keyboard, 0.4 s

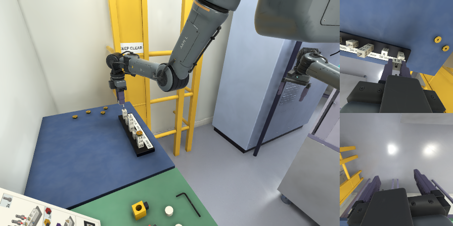R 664 341 822, 0 100 0, 64 0 -77, 94. L -249 391 799, 0 100 0, -53 0 85, 23. Base. Camera 538, 2 50 87, 100 -3 0

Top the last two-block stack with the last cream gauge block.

L> d3 f8 w23 e4 x23
